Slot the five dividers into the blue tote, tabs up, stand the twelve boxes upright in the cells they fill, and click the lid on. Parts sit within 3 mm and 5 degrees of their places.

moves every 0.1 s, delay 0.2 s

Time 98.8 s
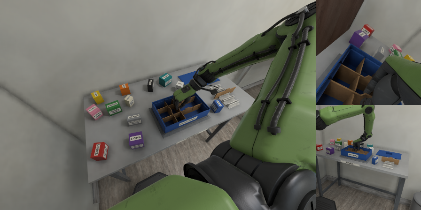C552 R531625347492600498405492471005t515532624i516560626m507544566r490542559e584522322 E475552

Rt500501500m500499504r500500504
Rm500500505
hold
hold
R499499500
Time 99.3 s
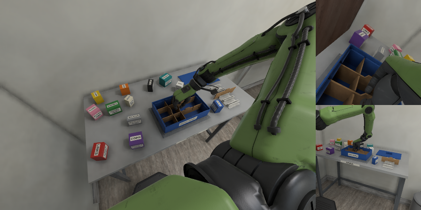C552 R531625347492600498405492471004t515533624i515561625m507543573r490540566e584522322 E475552

R499495500e500495500
R500487500e500487500
R500479500e501480500
R500473499e501476499
R500472499e501475499
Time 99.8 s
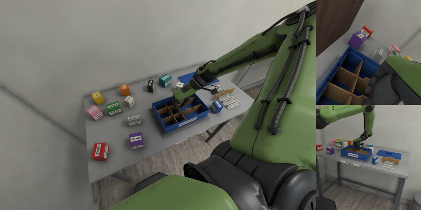C552 R531624347492600498405492471004t515533624i515561625m507544574r490540566e584523322 E475552

R500474499e500476500
R501475499e500476500
R501475499e500476500
R501475499e500477500
R501478499e500477500
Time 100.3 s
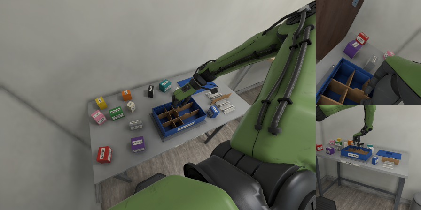C552 R531624347492600497405491471004t515533624i515561625m507544574r490540566e584522322 E475552

R501483499e500480501
R500491499
hold
hold
hold
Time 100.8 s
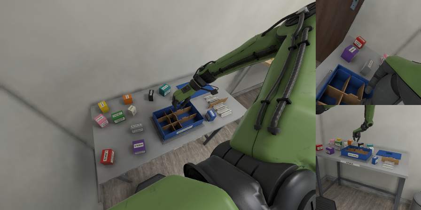C552 R531625347492600498405492471004t515533624i515561625m507544574r490540566e585523322 E475552

hold
R508502510500507500500t500499500i500501500
R519505521499514500500
R533510532498522500500
R544513537498527500500
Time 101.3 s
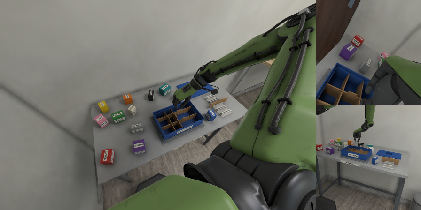C552 R534625349492600498403492477005t515533624i515561625m507544574r490540566e586523322 E475552

R551514539498530500500
R553512537498530499500
R555510535499530498500
R556510532500530498500
R558510528500530498500
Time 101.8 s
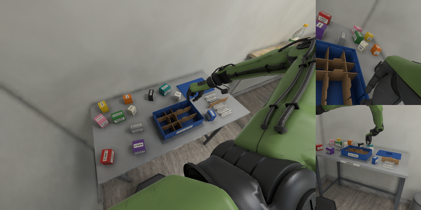C552 R557631367491600498403492525006t515532624i516562625m507544574r490540566e597534316 E475552

R559511524500530498500
R560511520500530497500
R549509514501524498500
R527505507501514498500
hold
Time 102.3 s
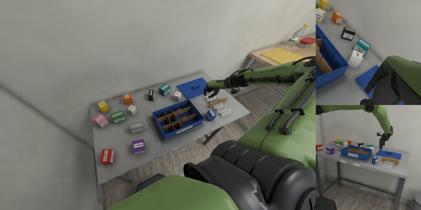C552 R588637379493600501431494573006t515532624i516562625m507544574r490540566e605544308 E475552

R499500501500500499500
hold
hold
hold
hold
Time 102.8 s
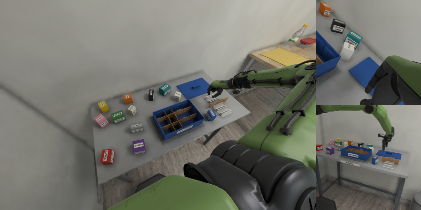C552 R590637380494600502434495575006t515532624i516562625m507544574r490540566e606545308 E475552

hold
R498499500
hold
hold
hold
R505501500500503500500
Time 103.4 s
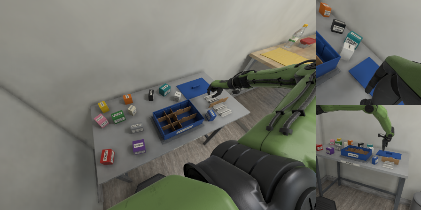C552 R590637380494600502434495575006t515532624i516562625m507544574r490540566e605545308 E475552

R524504503500512499500
R550509506501524499500
R563510505502530499500
R549508501501523499500
R524503500501511499500
hold
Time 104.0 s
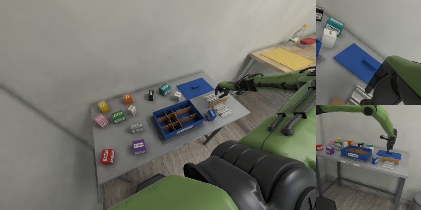C552 R606640382496600504457494590006t515532624i516562625m507544574r490540566e608549304 E475552

hold
hold
R499500500
R498500501499500500500
hold
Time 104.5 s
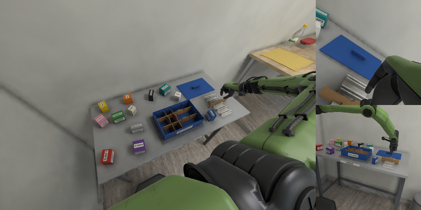C552 R612641382497600506466494594006t515532624i516562625m507544574r490540566e609550303 E475552

hold
hold
hold
R500503500e500503500
R500509500e500510500
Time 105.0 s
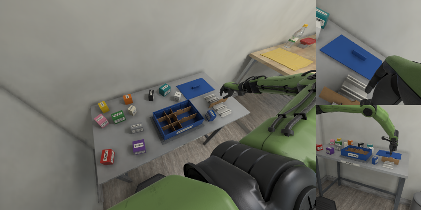C552 R611641382497600505466495594006t515532624i516562625m507544574r490540566e609550304 E475552

R500517500e500518500
R500522500e500522500
R500522500e500522500
R500515501e500516500
hold
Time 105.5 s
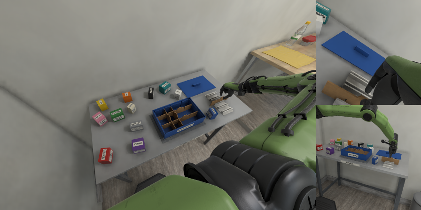C552 R611641382497600505466495594006t515532624i516562625m507544574r490540566e609548304 E475552

R499500500
hold
hold
hold
Rt500505500i500497500
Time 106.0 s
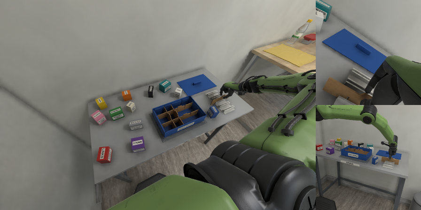C552 R611641382497600505466495594006t515532624i516562625m507544574r490540566e609549304 E475552

hold
Rt500505500i500496500
Rt500505500i500496500
Rt500504500i500496500
Rt500504500i500496500
Rt500504500i501496500
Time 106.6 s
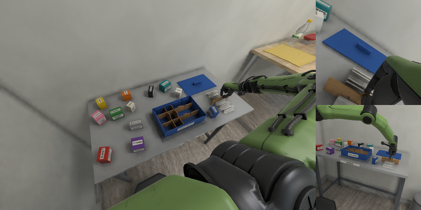C552 R611641382497600505466495594000t515539624i516557625m507544574r490540566e609550304 E475552

Rt500503499i500498499
Rt501507497i501494497m500500498r500500499
Rt501510496i501491496m500500497r500500497
Rm500500497
Rm500500497r500500497
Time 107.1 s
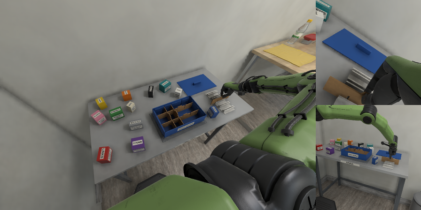C552 R611641382497600505466495594000t515541624i516555625m507544573r490540565e609550304 E475552

Rm500500497r500500497
Rm500500497
Rm500500497r500500497
R500499500
R500494500m500500497r500501497e500494500
R500486500e500486500
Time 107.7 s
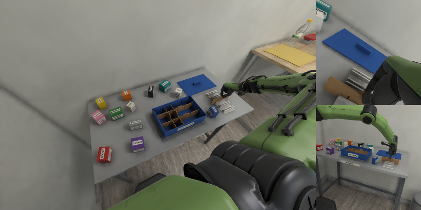C552 R611641382497600505466495594000t515541624i516555625m507544568r490540560e609550304 E475552

R499477499m500500497r500501498e500479500
R499472499e500476501
R499471499e500475501
R499473499m500501498r500501499e500476500
R499474498e500476500
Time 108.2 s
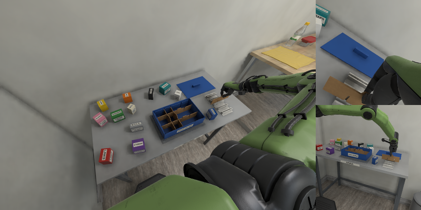C552 R611640382497600505465495594000t515541624i516555625m507544564r490541557e609549304 E475552

R499475498e500477500
R500479498e501478499
R499487498e501484498
hold
hold
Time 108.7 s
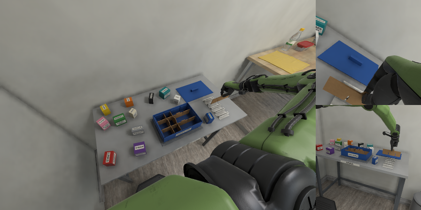C552 R611640382497600505465495594000t515541624i516555625m507545562r490542556e609549304 E475552

hold
hold
R500499500
R494499499500496500500
R485498498500490500500
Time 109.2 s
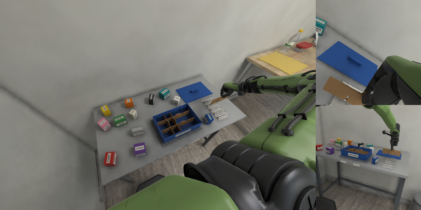C552 R611641382497600505466495594000t515541624i516555625m507545562r490542556e609550304 E475552

R472496496500482500500
R461494494499475500500
R453492490499471500500
R451492487500469500500
R452493484500469501500
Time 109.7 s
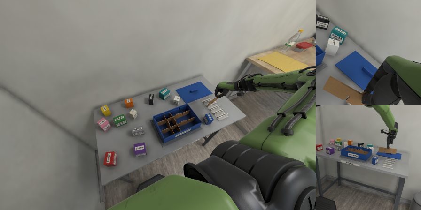C552 R599640380497600503441495581000t515541624i516555625m507545562r490542556e608548305 E475552

R454493481500469501500
R456493479500469501500
R457493478500469501500
R457492478500469501500
R458491477500469501500
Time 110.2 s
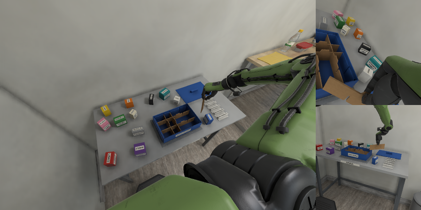C552 R576636371495600501407495538000t515541624i516555625m507545562r490542556e603542311 E475552

R459491475500469501500
R461492474500469501500
R466493475500472501500
R474495480500478501500
R483497487500486501500
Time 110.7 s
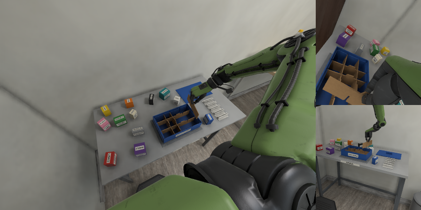C552 R556632360494600499402494483000t515541624i516555625m507545562r490542556e593534320 E475552

R493498494
R499499498
R501500499499500500500
hold
hold
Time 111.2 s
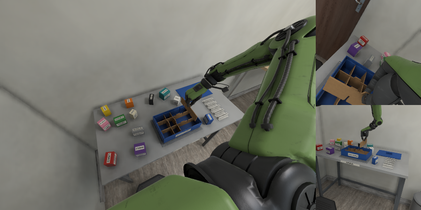C552 R550631356493600498406493467000t515541624i516555625m507545562r490542556e587530323 E475552

R499502501
R500509500e500509500
R500517500e500517500
R500523500e500522500
R500525501e500524500
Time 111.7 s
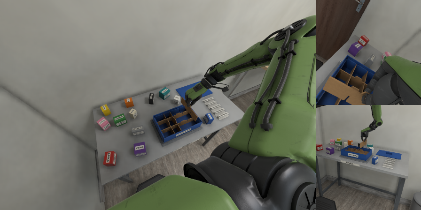C552 R550631355493600497406493467000t515541624i516555625m507545562r490542556e587530324 E475552

R499521501e500522500
R499513500e500514500
hold
hold
hold
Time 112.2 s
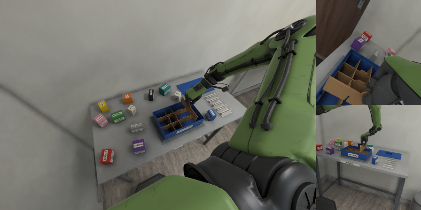C552 R550631355493600497406493467000t515541624i516555625m507545562r490542556e587530323 E475552

R500500500
hold
R501500500
R501500500
R501500500
hold
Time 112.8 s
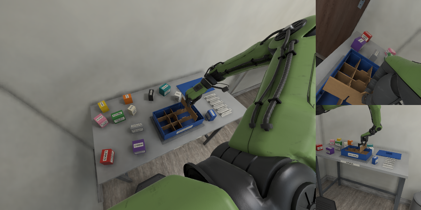C552 R550631355493600497406493467000t515541624i516555625m507545562r490542556e587530323 E475552

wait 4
R500501500
R500502500
R500503500500500501500e502504499
R500503500500500501500
R500504500
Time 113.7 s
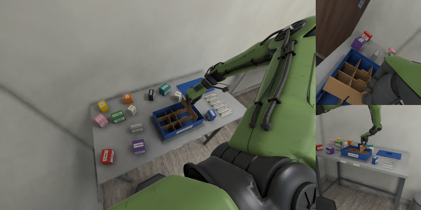C552 R550632356494600497406493467000t515541624i516555625m507545562r490542556e587530324 E475552

R500504500
R499505499e500505500
R499505500e500504500
R499505500e500506500
R500505501e500504500
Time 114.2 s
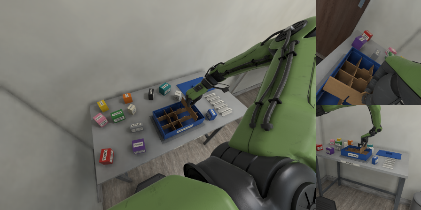C552 R550631355493600497406492467000t515541624i516555625m507545562r490542556e587530323 E475552

R500505500e500505500
R500505500e500504500
R500504500e500504500
R500504500e500504500
R500504500e500504500
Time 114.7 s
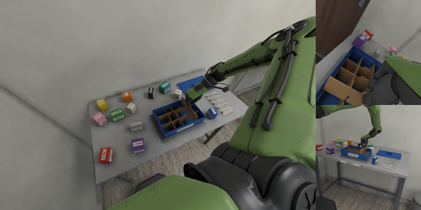C552 R550631356493600497406492467000t515541624i516555625m507545562r490542556e587530323 E475552

R500504500
R500503500
R499502499t502509497r500501500
R499502500
hold
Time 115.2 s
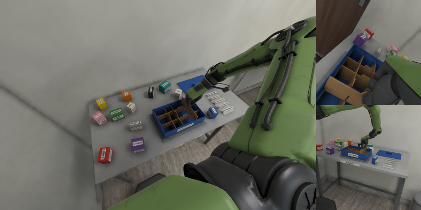C552 R550631356493600497406492467000t515541624i516555625m507545562r490542556e587530323 E475552

hold
hold
R500502500
R500508500e500509500
R500517500e500517500
R500523500e500522500
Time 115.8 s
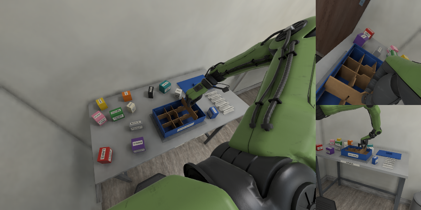C552 R550631356493600497406492467000t515541624i516555625m507545562r490543556e587530323 E475552

R500523500e500523500
R499517501e500518500
R499509500
hold
hold
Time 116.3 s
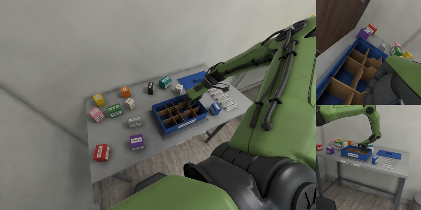C552 R550631355493600497406492467000t515541624i516555625m507545562r490543556e587530323 E475552

R500500500
hold
Rt501507498i501493498
Rt500503499i500497499
Rt500499500i500501500
Rt500498500i500502500
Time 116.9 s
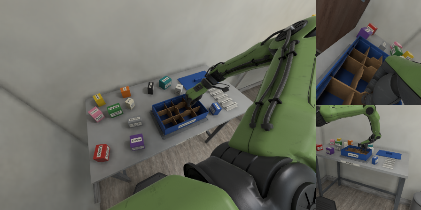C552 R550631356493600497406492467000t515541624i516555625m507545562r490543556e587530323 E475552

Rt500497500i499503500
Rt500497500i499503500
Rt500496500m500500501
Rt500496500i500501500m500500502r500498504
Ri500501500m500499507r500497506
Rt500498500m500499505r500498507
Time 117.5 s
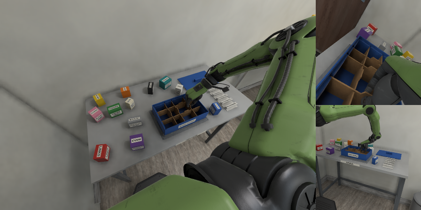C552 R550631356493600497406492467001t515536624i516559625m507545563r490543556e587530323 E475552

Rm499499507r500499506
Rt500499500m499500505r500500504
Rm500500505
Rm500500502r500500501
Rm500500502r500500501
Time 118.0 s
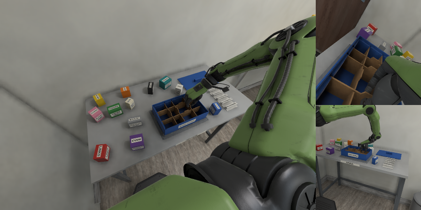C552 R550631356493600497406492467003t515534624i516560625m506544572r490540565e587530323 E475552

hold
R500495500e500496500
R500487500e500488500
R500480500e500481500
R500477499e500478500
R500480499e500479500
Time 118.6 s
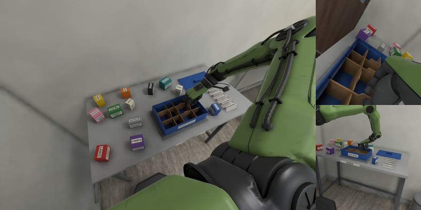C552 R550631356493600497406492467003t515534624i516560625m506544574r490540566e587531323 E475552

R500487499e500486500
hold
R500500500
hold
hold
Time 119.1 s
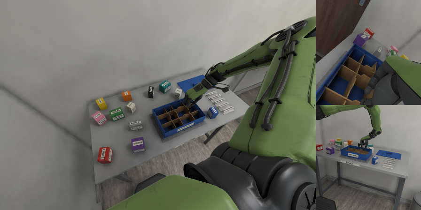C552 R550631355493600497406492467003t515534624i516560625m506544574r490540566e587530323 E475552

hold
B500500505
B500500519
B500500537
R498500501 B500500553
R497500501 B500500562
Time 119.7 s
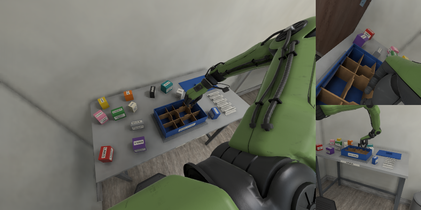C552 R550631356492600497406492467003t515533624i516560625m506544574r490540566e587530323 E475552

B500500562
B500500552
B500500536
R501500499 B500500517
hold
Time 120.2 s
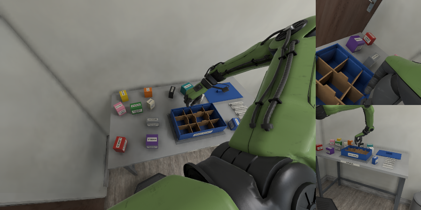C552 R550631355493600497406493467003t515533624i516560625m506544574r490540566e587530323 E475552

R502500500
R501500500
hold
hold
hold
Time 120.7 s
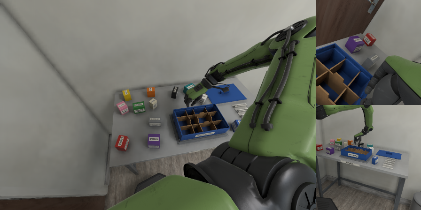C552 R550631355493600497406492467003t515533624i516560625m506544574r490540566e587530323 E475552

R505499506500506499500t500491500i499509500
R512499514500513498500t500483500i499518500
R520500522500520498500t500480500i499520500
R525501526500525497500i500514500
R528501529500528497500
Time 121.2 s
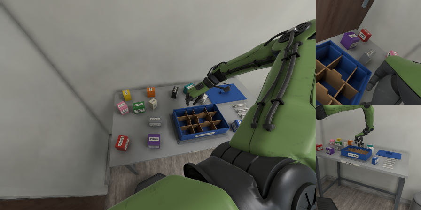C552 R553631359494600498403494478020t515522624i515572625m506544575r490540566e589531322 E475552

R529500529500528497500
R529499529500528497500
R529499528500528497500
R529501526500528498500
R530502524500528498500
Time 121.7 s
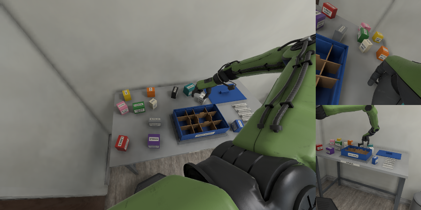C552 R569631374499600499405499531036t515512624i515581625m506544575r490540566e596536317 E475552

R526502519500523499500
R519501514501517499500
R510500508501510499500
hold
R500500500500500500500
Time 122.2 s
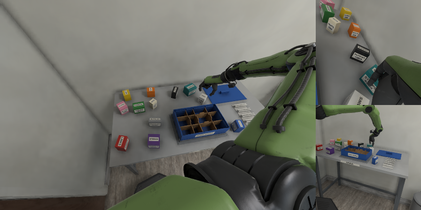C552 R580632382500600499422500563036t515512624i515581625m506544575r490540566e599538315 E475552

hold
hold
hold
R499505500e500505500
R499513500e500513500
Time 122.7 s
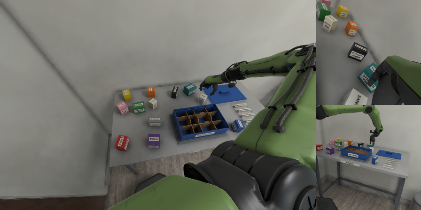C552 R581632382500600499422500563036t515512624i515581625m506544575r490540566e599538315 E475552

R500521500e500521500
R500524501e500523500
R500522501e500522500
R500514500e500515500
R500505500
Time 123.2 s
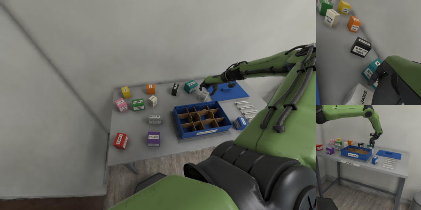C552 R580632382500600499422500563036t515512624i515581625m506544575r490540566e599537315 E475552

hold
hold
hold
hold
Rt500506500i500495500
hold
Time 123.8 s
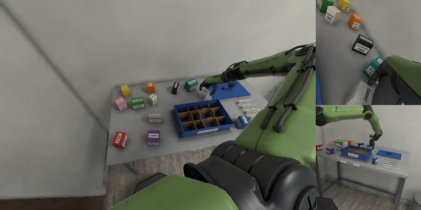C552 R581632383500600499422500563036t515512624i515581625m506544575r490540566e599538315 E475552

Ri500495500
Rt500504500i500495500
Rt500503500i500495500
Rt500503500i500495500
Rt500504500i500495500
Rt501500500i500499500
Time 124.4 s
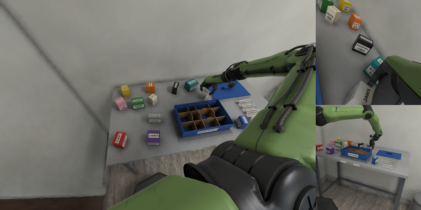C552 R581632383500600499422500563025t515519624i515574625m506544574r490540566e599538315 E475552

Rt500504499i500495499m500500498r500500499
Rt500505499m500500497r500500497
Rt500507499i500494499m500500497
Rm500500497r500500497
Ri501494499m500500497r500500497
Rm500500497
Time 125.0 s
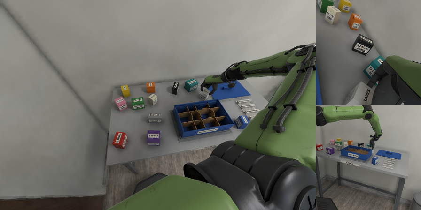C552 R581632382500600499422500563023t515520624i515572625m506544572r490540564e599538315 E475552

Rm500500497r500501497
R499499500
R499494500e500494500
R500486500e500486500
R500478500e500480500
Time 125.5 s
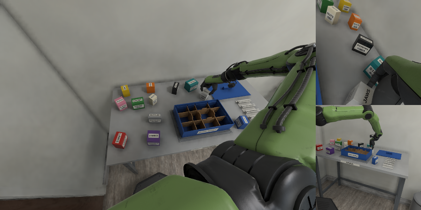C552 R580632382500600499422500563023t515520624i515572625m506544567r490541560e599538315 E475552

R500473499e500477500
R499470499e500475500
R500472499e500476500
R500474499e500477500
R500476498e500477500
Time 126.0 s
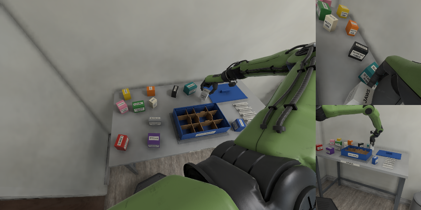C552 R580630383499600499422500563023t515520624i515572625m506544567r490541559e599536315 E475552

R500475498e500477500
R500475498e500477500
R500478499e500477500
R499484499e500480500
Re500490500
